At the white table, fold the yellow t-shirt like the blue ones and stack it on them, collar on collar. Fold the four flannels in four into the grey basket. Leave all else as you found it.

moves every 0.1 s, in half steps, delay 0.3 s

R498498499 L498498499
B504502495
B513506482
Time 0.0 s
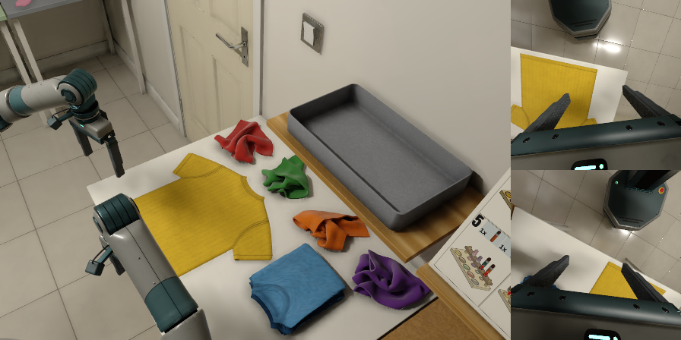C547 R435738378500600500420500560128e475708314 L392732472500600500420500560128e316700489

B526511465
B538515450
B547518439
B551519432
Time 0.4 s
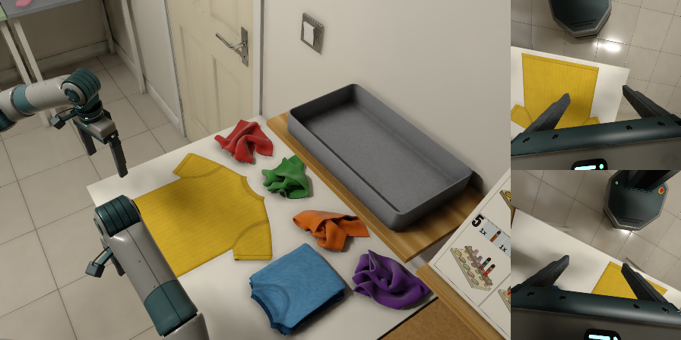C547 R439737376500600500424500565128e475708311 L402732473500600500424500565128e325700494

B551519431
B547518436
R495496497 B539515446
B528511461
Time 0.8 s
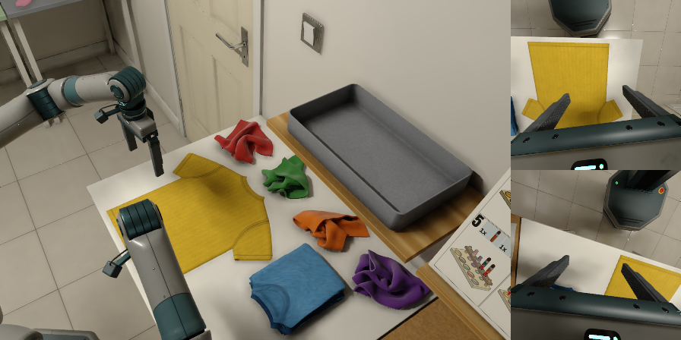C547 R449738374500600500436500577128e473708301 L429733475499600500436500577128e359700508

B515506479
hold
hold
hold
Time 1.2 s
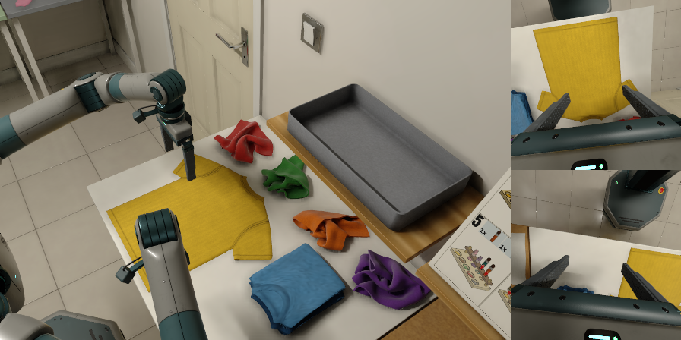C547 R456738370500600500446500584128e471707295 L448733473499600500446499584128e383699514

hold
hold
L499500502
hold
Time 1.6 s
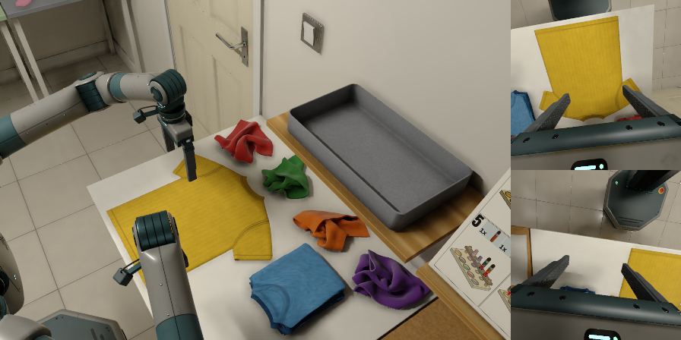C547 R455738369500600500446500584128e471707295 L447732472500600500446500584128e383700514

hold
hold
hold
R509484504502506493500e500482500 L497488503503496495500
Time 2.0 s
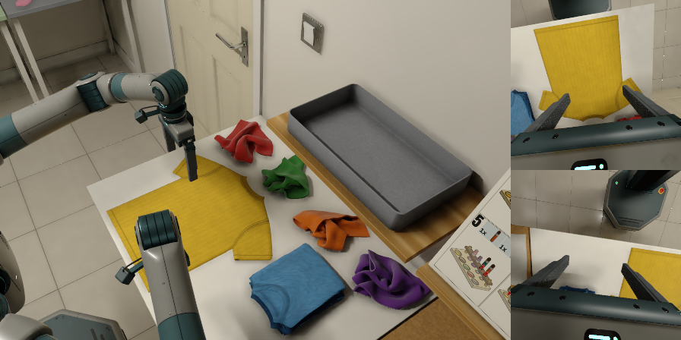C547 R455738369500600500446500584128e471708295 L447732473500600500446500584128e382700514

R521470509505512486500e498462494 L494476508508494490500e488474509
R536452511507518480500e499442490 L492460510512490484500e479446516
R545442515510522475500e495430489 L490450515516486481500e470426520
R554432517511526472500e493422489 L490444515517484479500e466418520
R559426517513528470500e491418490 L488440518519482478500e465416516
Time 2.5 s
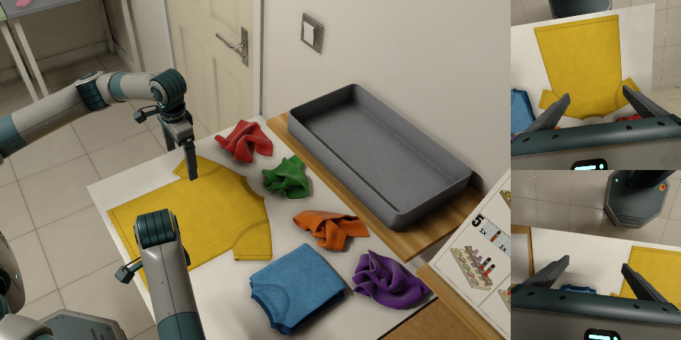C547 R458735370504600501449501586128e471702294 L447730473503600503444499583128e381696516

R563422518512530468500e490418494 L489438520519482476500e464414512
R563422518513530465500e489420497 L489436520519482476500e464412505
R560424517512530468500e487424499 L488438518519482476500e464414504
R554428517513526470500e485428500 L490442515517484479500e467418499
